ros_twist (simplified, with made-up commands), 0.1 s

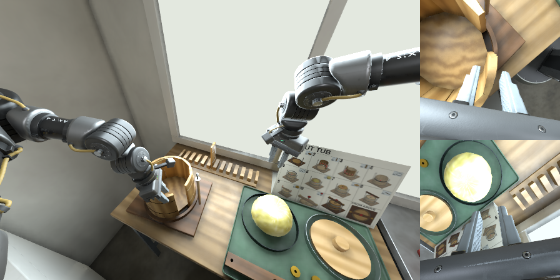R 500 -193 314, -1 -1 -100, 70 71 -1, 25. L 403 202 194, 8 -24 -97, -95 -31 0, 30. Base. Camera 136 8 682, 78 7 -62, 9 -100 0

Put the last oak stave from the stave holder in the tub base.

right_twist: {linear: {x: 0.000, y: 0.000, z: 0.000}, angular: {x: 0.00, y: 0.00, z: 0.00}}
right_gripper: {position: 0.025}
left_twist: {linear: {x: 0.106, y: -0.047, z: 0.086}, angular: {x: -0.01, y: -0.01, z: 0.31}}
left_gripper: {position: 0.030}
cmd_vel: {linear: {x: 0.000, y: 0.000}, angular: {z: 0.00}}
